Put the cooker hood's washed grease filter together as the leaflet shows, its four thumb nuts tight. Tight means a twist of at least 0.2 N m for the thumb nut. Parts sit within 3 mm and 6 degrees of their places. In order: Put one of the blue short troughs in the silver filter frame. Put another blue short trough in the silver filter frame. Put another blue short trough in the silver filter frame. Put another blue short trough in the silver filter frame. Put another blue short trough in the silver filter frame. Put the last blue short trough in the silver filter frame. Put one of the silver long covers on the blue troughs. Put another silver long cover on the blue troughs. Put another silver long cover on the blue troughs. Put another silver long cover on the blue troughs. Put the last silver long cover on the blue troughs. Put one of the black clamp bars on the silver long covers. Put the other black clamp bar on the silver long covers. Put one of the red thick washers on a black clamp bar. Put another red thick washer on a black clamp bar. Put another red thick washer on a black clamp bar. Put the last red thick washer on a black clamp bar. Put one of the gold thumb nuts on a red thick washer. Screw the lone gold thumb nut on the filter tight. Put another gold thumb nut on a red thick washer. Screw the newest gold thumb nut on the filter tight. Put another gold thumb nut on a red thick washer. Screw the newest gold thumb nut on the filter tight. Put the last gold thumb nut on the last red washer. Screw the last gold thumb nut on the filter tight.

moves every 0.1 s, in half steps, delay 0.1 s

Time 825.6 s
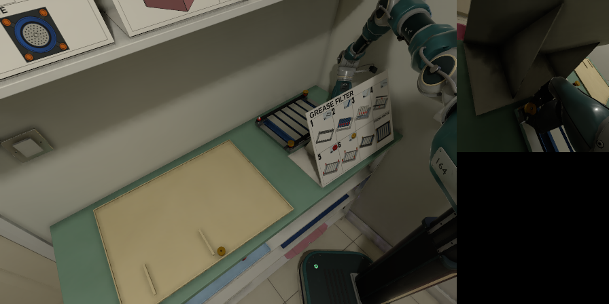C549 R612683464500600500474500404009t515530624i515564625m507545563r490543556l478542551e616568443

R500498500500510500500
hold
hold
R500498498500500500500
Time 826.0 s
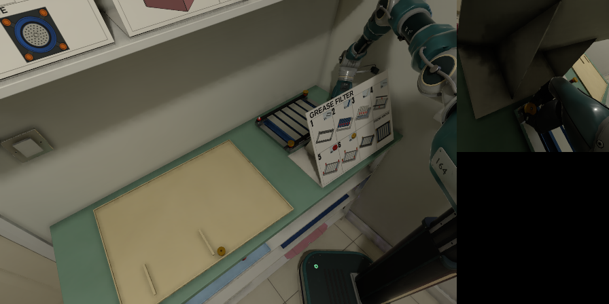C549 R612683464500600499468499405009t515530624i515564625m507545563r490543556l478542551e616568443

hold
hold
hold
R500498496500500500500
hold
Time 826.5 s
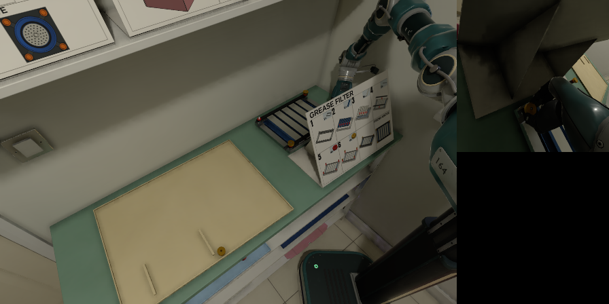C549 R612683464500600499469499405009t516530624i515563625m507545563r490543556l478542551e616568443

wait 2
R500498498t508527490i505473489
R500498500502500500500t504514496i502486496
R502498500502498500500t500499500i499500500
R502498502502494500500i499501500
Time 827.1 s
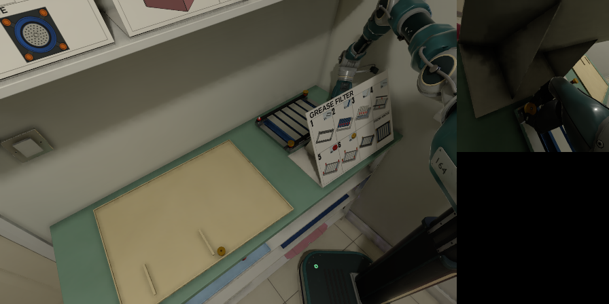C549 R612682464500600499470499404010t515529624i515564626m507545563r490543556l478542551e616568443

R500498502502490500500t501498500i500501500
R498498500502488500500t500498500i500500499
R498498498500490500500t500496500i500501499
Rt500493500i501505499m500499505r500498503l500500502
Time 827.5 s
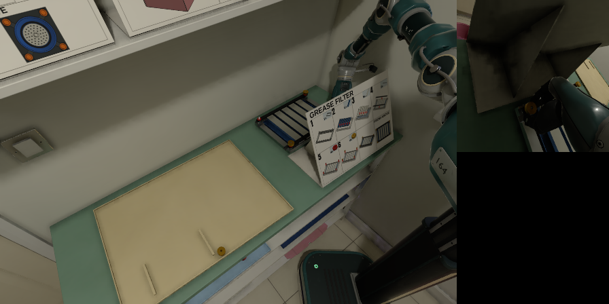C549 R612682465500600500477500403014t515527624i515568626m507545563r490543556l478542551e616568443

Ri501506499m500498507r500498506l501498505
Rm499499509r500499505l501497505
Rt500499501i500501501r500500503l501498505
R500496496500498500500m500501504r500500502l500500503
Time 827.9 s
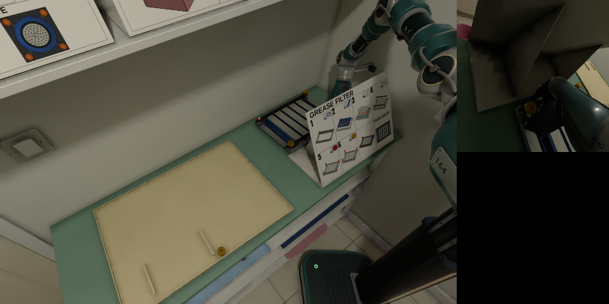C549 R612682465500600500478500402022t515521624i516574625m506543571r490541561l479540556e616568443

R500486496500492500500r500500502l500500502
R498474496500486500500m500500502r500500502l500500502
R494468496500478500500r500500502
R490470496502470500500r500500502
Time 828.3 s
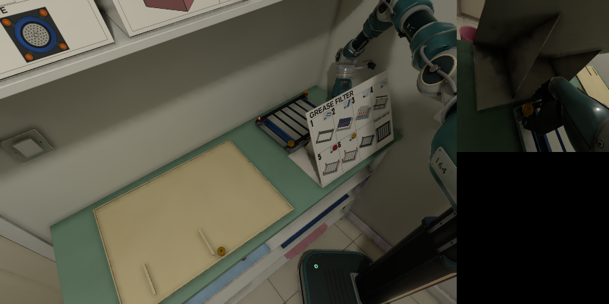C549 R612679465500600500486500401022t515521625i515573626m506544574r490541563l479539559e617566443

R484478496500466500500r500500502
R480484498500466500500
R478488498500466500500
R480488500500466500500
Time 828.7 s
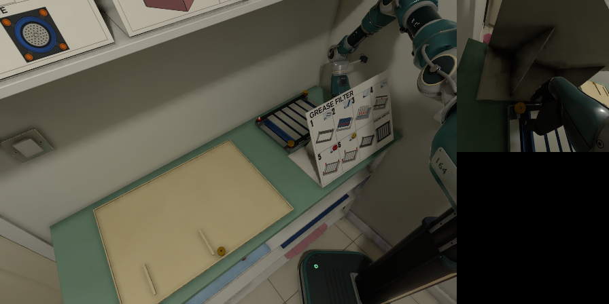C549 R608675465500600500511500401022t515521625i515573626m506543574r490541566l479540559e618562442

R482488500500466500500
R482490498500466500500
R480490496500468500500
R480492496500468500500
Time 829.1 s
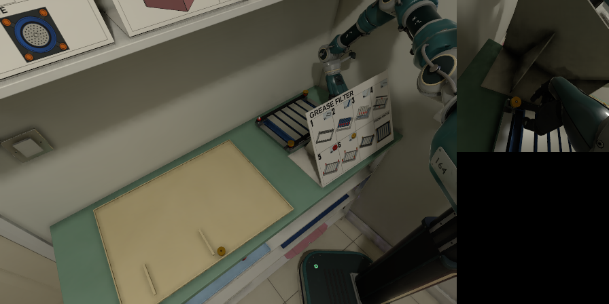C549 R604673465499600500535500406022t515521625i515573626m506543574r490541566l479540559e618562442

R480494496500466500500
R480496498500466500500
R480498498500466500500
R478498498500466500500
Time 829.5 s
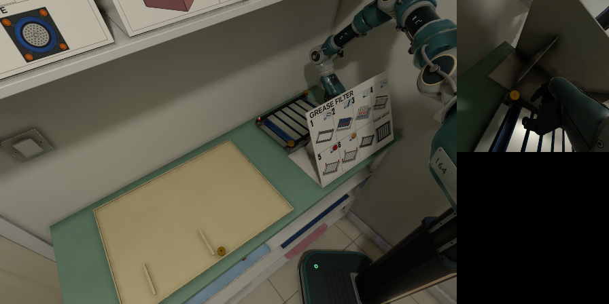C549 R600671465499600500557500418022t515521625i515573626m506543574r490541566l479540559e617562442

R478498496500466500500
R480498498502466500500
R482498498502466500500
R480496498500466500500
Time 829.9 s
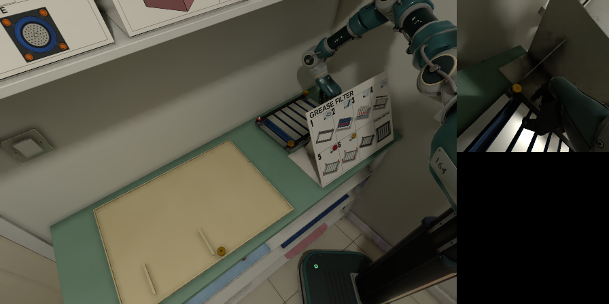C549 R595671465499600500576500435022t515521625i515573626m506543574r490541566l479540559e616564442

R480496496500466500500
R478498496500466500500
R470500491500466500500
R462500485502466500500
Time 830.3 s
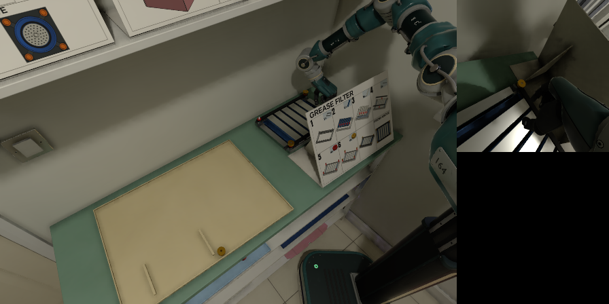C549 R590671465499600499590500456022t515521625i515573626m506543574r490541566l479540559e615565443

R456498479502466500500
R452498479500466500500
R450498479500466500500
R450498479500466500500
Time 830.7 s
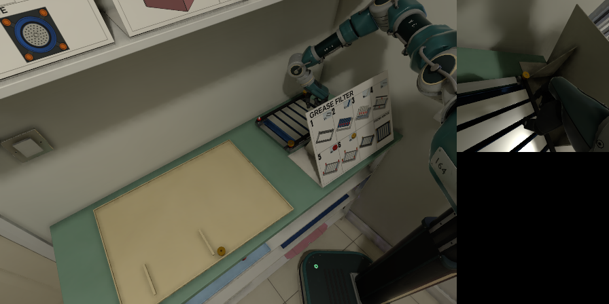C549 R580671462500600499598500480022t515521625i515573626m506543574r490541566l479540559e613569443

R450498479500468500500
R450498479500466500500
R452498477502466500500
R452498477502466500500
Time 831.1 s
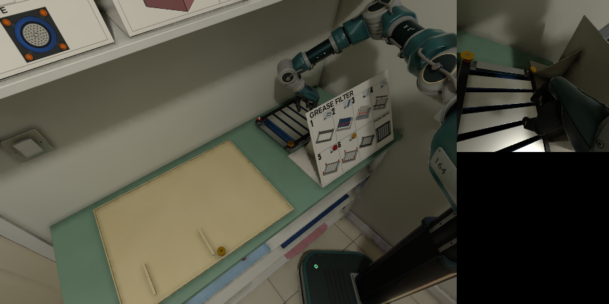C549 R569671458500600499600500505022t515521625i515573626m506543574r490541566l479540559e609574443

R450500477500466500500
R452500479500468500500
R464500483500476502500
R478498488500484502500
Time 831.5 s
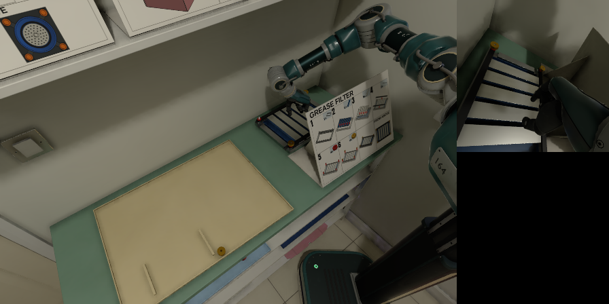C549 R559671454500600499596500529022t515521625i515573626m506543574r490541566l479540559e605581443

R492498494
hold
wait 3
R504498498
R506498498
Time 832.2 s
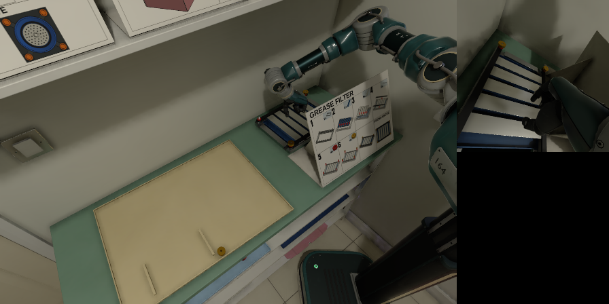C549 R556671453500600499594500533022t515521625i515573626m506543574r490541566l479540559e603582442

hold
hold
hold
B504503500
